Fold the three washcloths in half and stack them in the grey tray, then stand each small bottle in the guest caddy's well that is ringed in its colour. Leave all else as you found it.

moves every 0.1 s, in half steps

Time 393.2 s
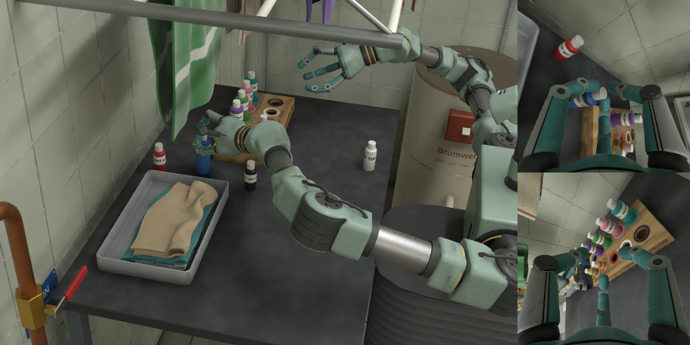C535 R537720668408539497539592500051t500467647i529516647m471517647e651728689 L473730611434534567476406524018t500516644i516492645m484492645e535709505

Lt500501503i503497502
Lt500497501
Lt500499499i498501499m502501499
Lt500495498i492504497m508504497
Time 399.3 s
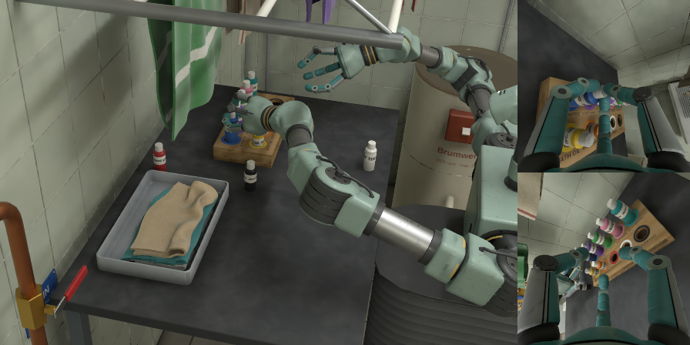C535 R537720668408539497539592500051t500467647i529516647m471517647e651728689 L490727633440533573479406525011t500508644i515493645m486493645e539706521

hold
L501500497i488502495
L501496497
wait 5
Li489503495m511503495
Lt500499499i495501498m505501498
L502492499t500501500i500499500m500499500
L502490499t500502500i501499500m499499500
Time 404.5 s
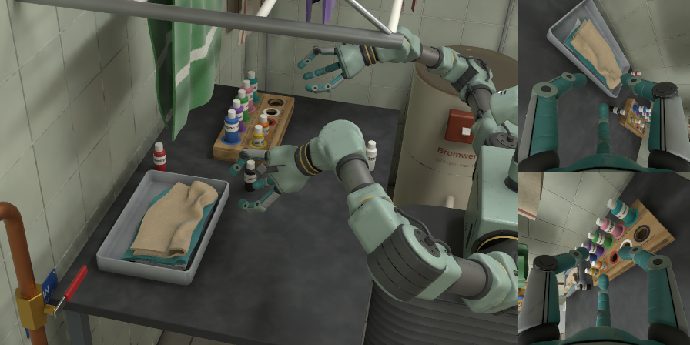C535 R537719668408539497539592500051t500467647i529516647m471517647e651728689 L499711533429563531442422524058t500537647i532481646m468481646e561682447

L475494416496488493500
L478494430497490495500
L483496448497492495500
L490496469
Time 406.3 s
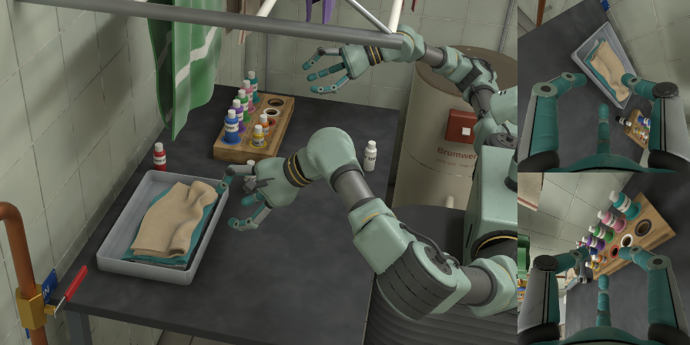C535 R541720666409539490539592503051t500467647i529516647m471517647e655729689 L495711519430567525437426522059t500538647i532482646m468481646e564685441

R561500462502464499500
R564502459502462499500
R563502457500462500500
R562502455500460500500
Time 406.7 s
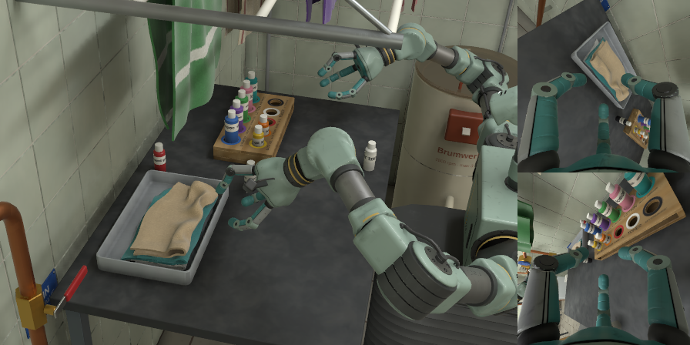C535 R551720660412540473538592512051t500467647i529516647m471517647e663730688 L495711519430567525437426522059t500538647i532482646m468481646e564685441

R561504453500460500500
R560504451500460500500
R561506449500460500500
R560508447502460499500
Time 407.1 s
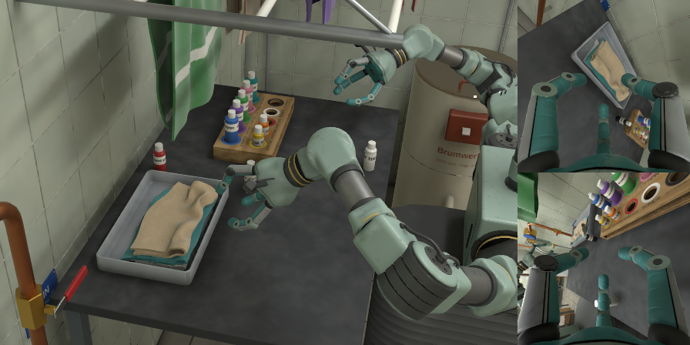C535 R560721652420540455535592520051t500467647i529516647m471517647e669730687 L495711519430567525437426522059t500538647i532482646m468481646e564685441

R561510444501460497500
R558512439501462497500
R554514432501462497500
R550518428502464499500
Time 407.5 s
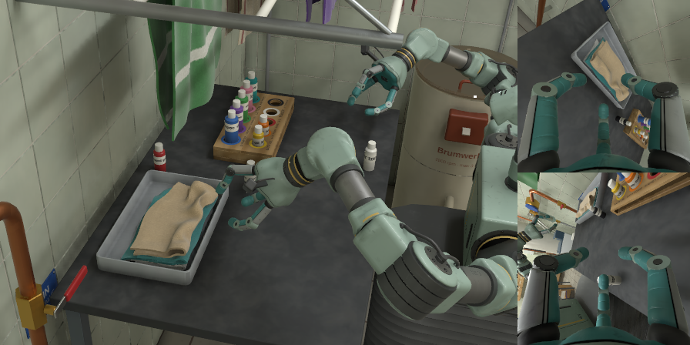C535 R570724642432541439531591527051t500467647i529516647m471517647e672731686 L495711519430567525437426522059t500538647i532482646m468481646e564685441

R543520424502464499500
R540520426502468499500
R534518429500470500500
R528514442500476500500
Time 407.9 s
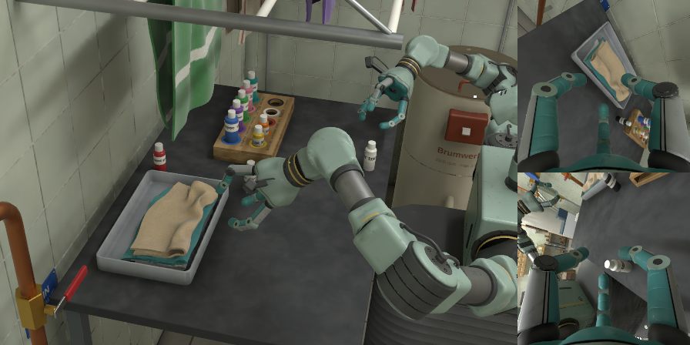C535 R577727630444542429526591533051t500467647i529516647m471517647e672731686 L495711519430567525437426522059t500538647i532482646m468481646e564685441

R520512457500482500500
R513506473
hold
hold
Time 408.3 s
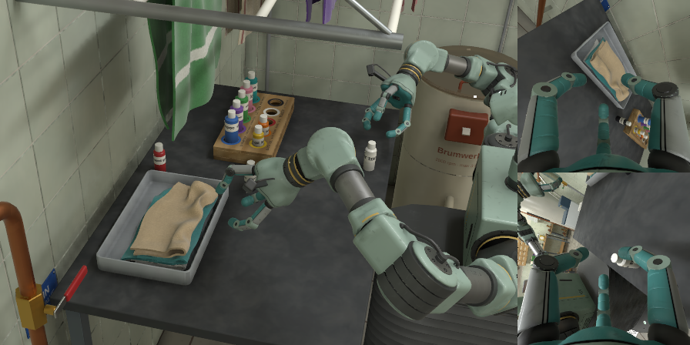C535 R579729625450542424523591535051t500467647i529516647m471517647e671731686 L495711519430567525437426522059t500538647i532482646m468481646e564685441

hold
R502498499
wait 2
R500500496
R498504492
R495510487
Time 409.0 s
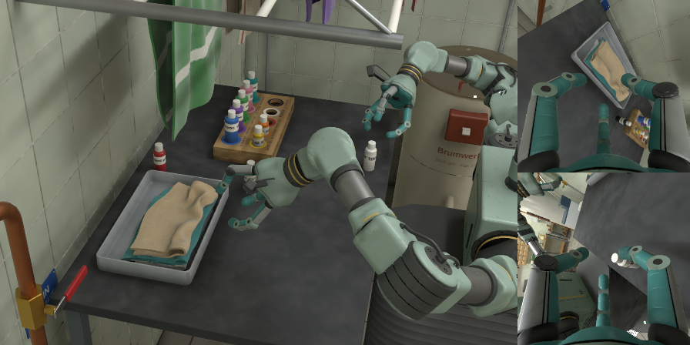C535 R579729624450542424523591535051t500467647i529516647m471517647e671731686 L495711519430567525437426522059t500538647i532482646m468481646e564685441

R492514481
R490518478
R490522478499498498500
R489524479
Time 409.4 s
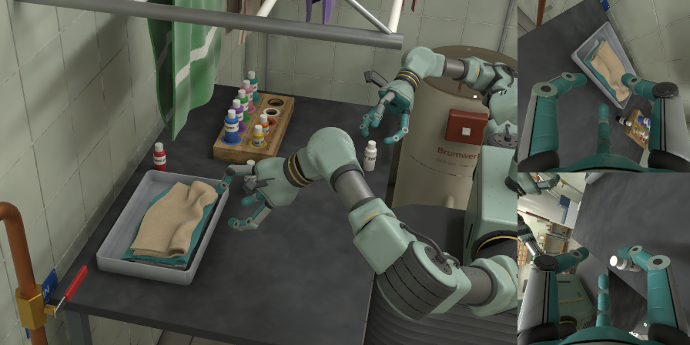C535 R578732622450542424523591535051t500467647i529516647m471517647e670731687 L495711519430567525437426522059t500538647i532482646m468481646e564685441

R490524482
R492520486
R494516489
hold
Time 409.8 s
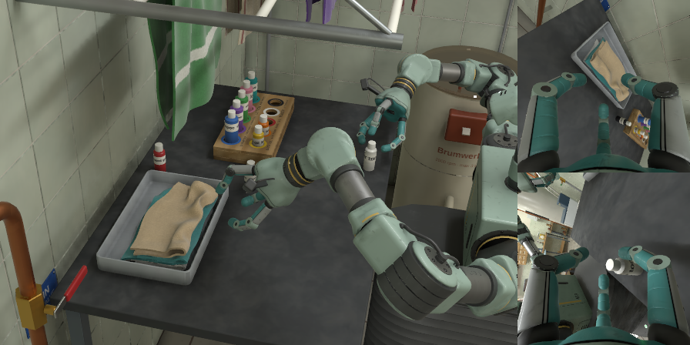C535 R576736619451542424523591535051t500467647i529516647m471517647e668731687 L495711519430567525437426522059t500538647i532482646m468481646e564685441

hold
hold
hold
Rt500503500i497499500m503498500
Rt500504499i495497498m506497498
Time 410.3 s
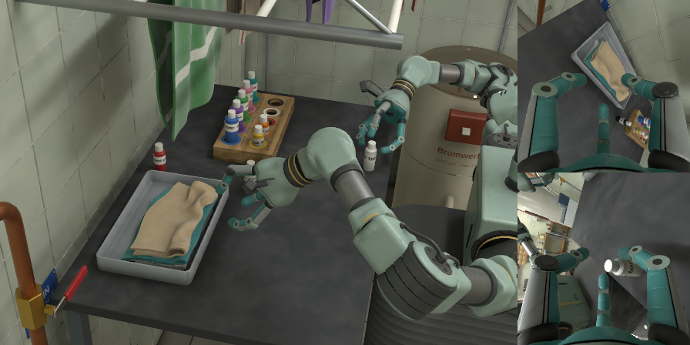C535 R576737619451542424523591535048t500468647i528516647m472516647e668731687 L495711519430567525437426522059t500538647i532482646m468481646e564685441

Rt500503500i497499500m503498500
Rt500503499i496498499m505497499
Rt500503500i498499500m503498500
Ri497498499m503498499
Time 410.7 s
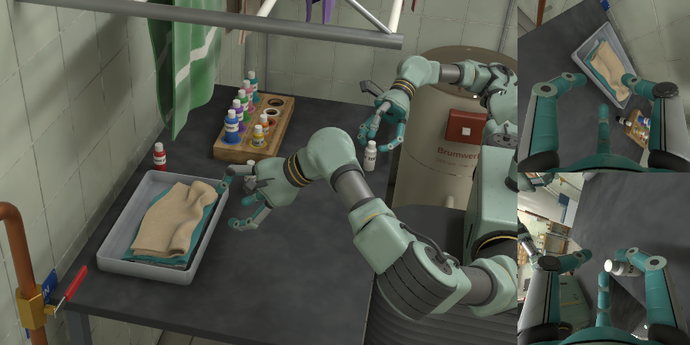C535 R576737619451542424523591535039t500472646i524514646m477513646e668731687 L495711519430567525437426522059t500538647i532482646m468481646e564685441

Rt500505499i493496498m506496498
Rt500500501i500500501m501500500
Rt500503499i496498499m504498499
Rt500500501i502501501m497502501
Rt500503500i499499501m500500501
Rt500502500i498499500m501499500
Rt500502500i499499501m501499501
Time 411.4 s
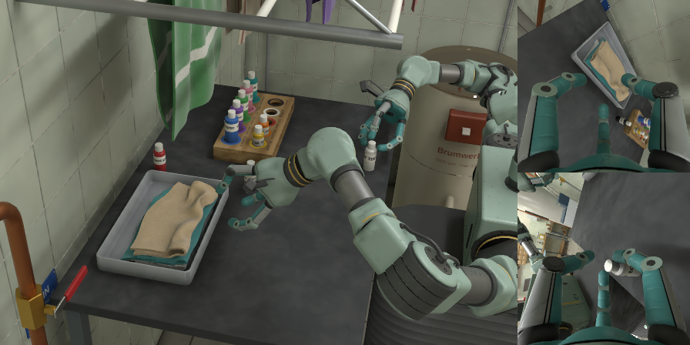C535 R576737619451542424523591535030t500477646i520511646m480511646e668731687 L495711519430567525437426522059t500538647i532482646m468481646e564685441

Rt500503499i497498499m503498499
Rt500502500i499499500m501499500
Rt500502500i497498499m503498499
Ri499500501m500500501
Rt500502499i496498499m503498499
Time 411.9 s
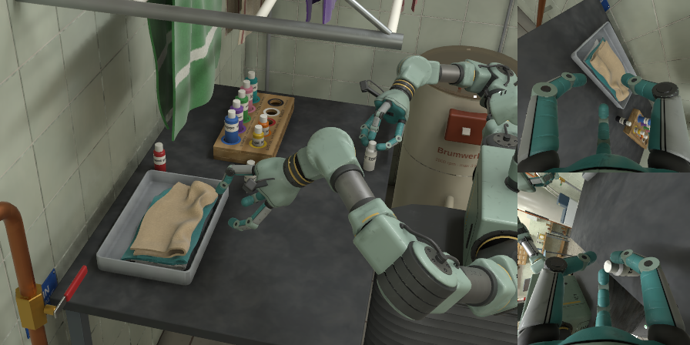C535 R576737619451542424523591535025t500479646i518510646m483510646e668731687 L495711519430567525437426522059t500538647i532482646m468481646e564685441

Rt500502501i498499501m501500501
Rt500503501i496498501m503498501
Rt500503501i501501501m499501501
Rt500503500i499499500m501500500
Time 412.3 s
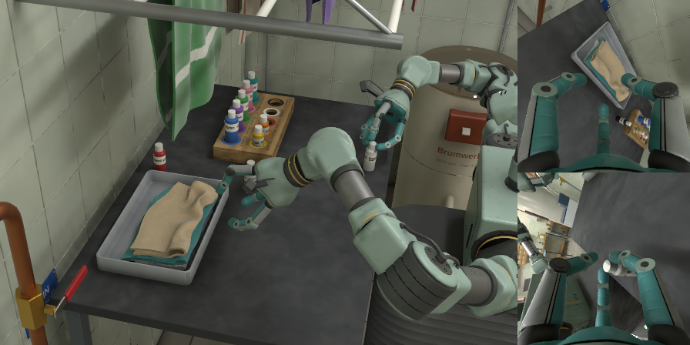C535 R576737619451542424523591535021t500482647i516509647m483509647e668731687 L495711519430567525437426522059t500538647i532482646m468481646e564685441

Rt500503498i494497497m505498497
Rt500505497i490494495m510495495
Rt500508496i487493493m513493494
Rt500506497m512494494
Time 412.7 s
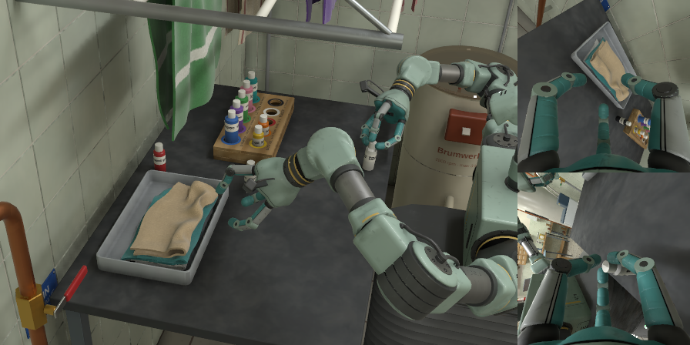C535 R576737619451542424523591535013t500488644i515505646m485506645e668731687 L495711519430567525437426522059t500538647i532482646m468481646e564685441

hold
hold
hold
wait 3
R499494498502502499500
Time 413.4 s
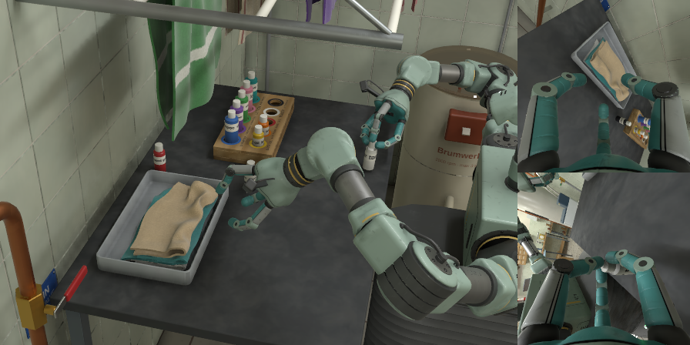C535 R576737619451542424523591535010t500492642i514504645m485504645e668731687 L495711519430567525437426522059t500538647i532482646m468481646e564685441

R497488499503504496500
R494482501502508492500
R488476507503510489500
R477468517501516490500
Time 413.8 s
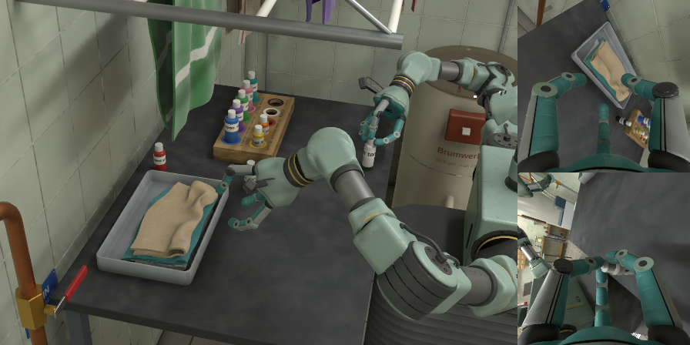C535 R575735619450545426528589535010t500492642i514504645m485504645e666731688 L495711519430567525437426522059t500538647i532482646m468481646e564685441

R469462531502520495500
R462460543501524497500
R458464552500522500500
R454468557500522500500
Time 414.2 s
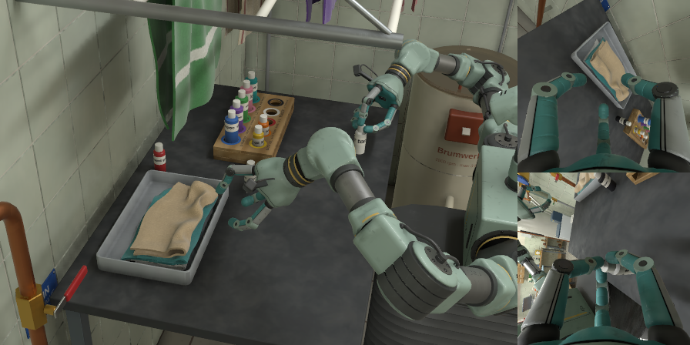C535 R568729627442547433534588532010t500492642i514504645m485504645e663730688 L495711519430567525437426522059t500538647i532482646m468481646e564685441

R453476560501522502500
R450482559501524502500
R447488558501526502500
R446492556500526500500
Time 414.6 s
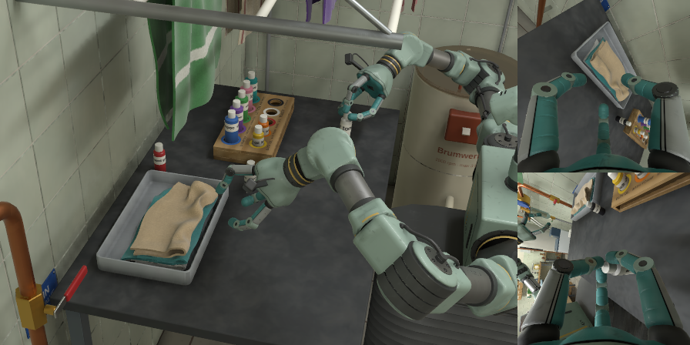C535 R559727637434546441538589527009t500492642i514504645m485504645e659730689 L495711519430567525437426522059t500538647i532482646m468481646e564685441

R444494556500528500500
R444494556500528500500
R443494554500526500500e473494501
R443494554500526500500e473492501
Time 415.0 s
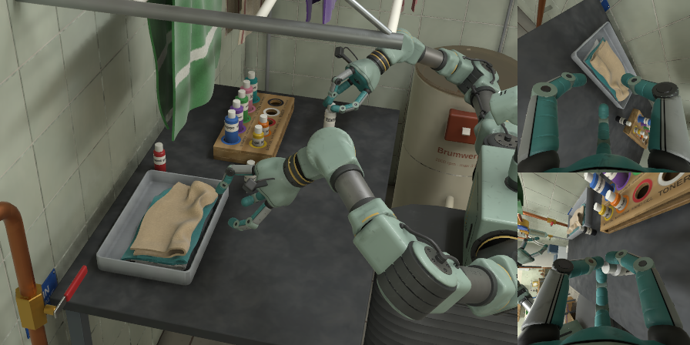C535 R550727646426546451542588521009t500492642i514504645m485504645e655730689 L495711519430567525437426522059t500538647i532482646m468481646e564685441

R440494553501526502500
R439496551501528502500
R438496549501528502500
R437496548500526500500
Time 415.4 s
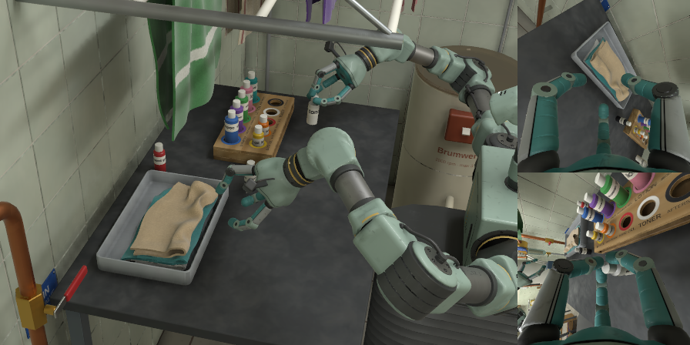C535 R540726655420546462544589515009t500492642i514504645m485504645e650728689 L495711519430567525437426522059t500538647i532482646m468481646e564685441

R436496546500524500500
R434498542500524500500
R432498542501522502500
R432500542501522502500
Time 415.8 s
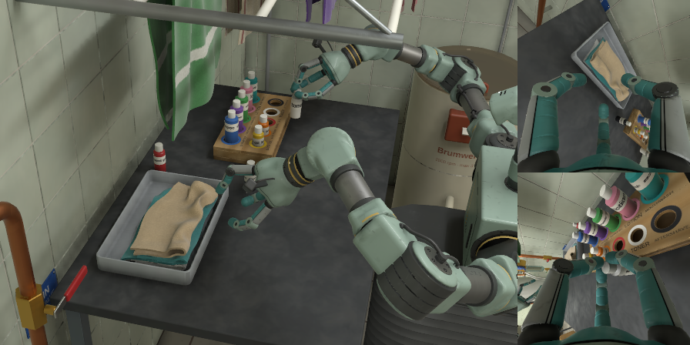C535 R529726662416546472545589509009t500492642i514504645m485504645e643728689 L495711519430567525437426522059t500538647i532482646m468481646e564685441

R433500541501520502500
R438502536500520500500
R446502531500518500500
R458502523502514499500
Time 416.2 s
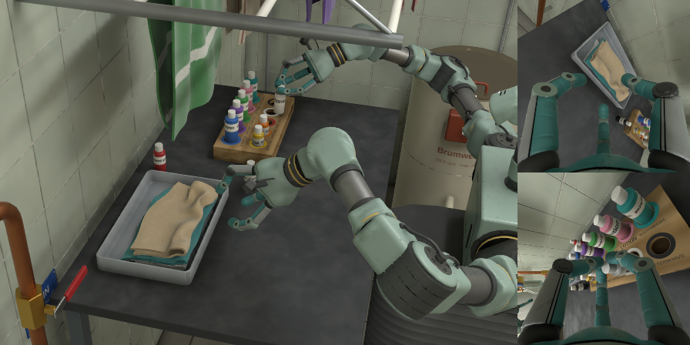C535 R519727668413546481546589504009t500492642i514504645m485504645e635727688 L495711519430567525437426522059t500538647i532482646m468481646e564685441

R470500516
R482498510501506502500
hold
hold
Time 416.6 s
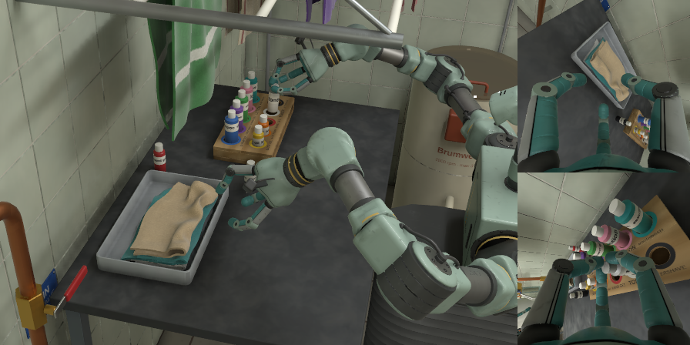C535 R515728670413546484546589503009t500492642i514504645m485504645e632727688 L495711519430567525437426522059t500538647i532482646m468481646e564685441

hold
hold
R498496496501500497500
R495496496
R492496493500498496500
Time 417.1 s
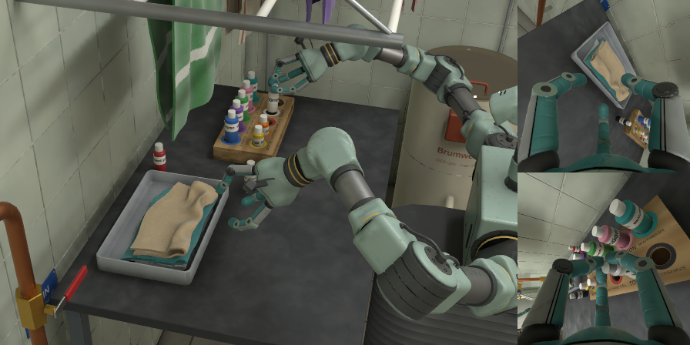C535 R515727670413546484547588504009t500492642i514504645m485504645e631727687 L495711519430567525437426522059t500538647i532482646m468481646e564685441

R493498495500498496500
R494498497501500493500
R496500497
R498502496
